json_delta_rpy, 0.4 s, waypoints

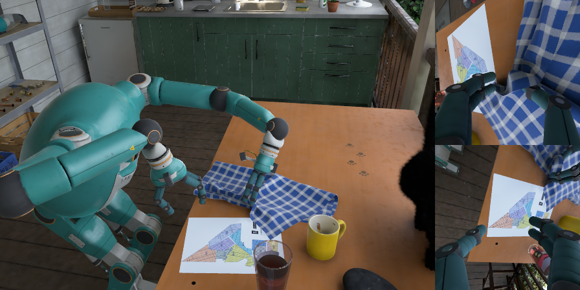R 440 -274 149, 27 15 -95, 87 39 31, 72, tips 0 -45 146, 12 44 147, -12 44 147. L 586 -79 35, -27 -50 -83, 4 85 -53, 40, tips 0 29 145, 12 -27 147, -12 -28 147. Camera 736 -1013 783, -22 83 -50, 97 24 -4

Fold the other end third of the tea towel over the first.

{"right": {"position": {"x": -0.1, "y": -0.1, "z": 0.0}, "thumb": {"thumb_x": 0.0, "thumb_y": 0.2, "thumb_z": 0.0}, "index": {"index_x": 0.0, "index_y": -0.1, "index_z": 0.0}, "middle": {"middle_x": 0.0, "middle_y": -0.2, "middle_z": 0.0}}, "left": {"position": {"x": -11.3, "y": 2.5, "z": 1.8}, "rotation": {"roll": -0.8, "pitch": -10.2, "yaw": -25.6}, "thumb": {"thumb_x": 0.0, "thumb_y": -0.1, "thumb_z": 0.0}, "index": {"index_x": 0.0, "index_y": -0.4, "index_z": -0.1}, "middle": {"middle_x": 0.0, "middle_y": -0.1, "middle_z": -0.1}}}
